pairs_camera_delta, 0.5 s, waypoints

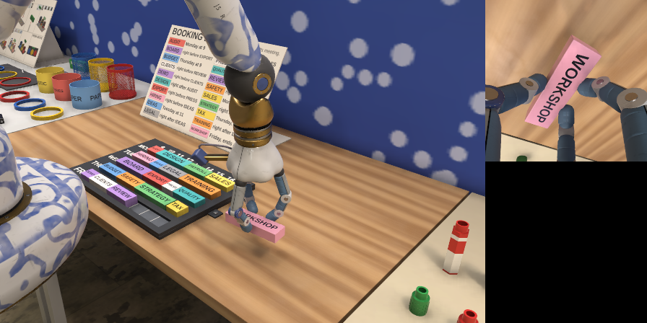R 26 92 793, 6 86 51, 61 -44 66, 33, tips 0 -30 148, 18 11 147, -18 11 147. Base. Camera 514, 1 -90 -44

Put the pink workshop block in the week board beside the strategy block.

position x=-168 y=-39 z=+81 rotation rx=-1.5 ry=+3.6 rz=+3.3 grip=-15 thumb thumb_x=+0 thumb_y=+10 thumb_z=-3 index index_x=-3 index_y=-7 index_z=-2 middle middle_x=+3 middle_y=-7 middle_z=-2 | base forward=+0 left=+0 turn_left=+0.0
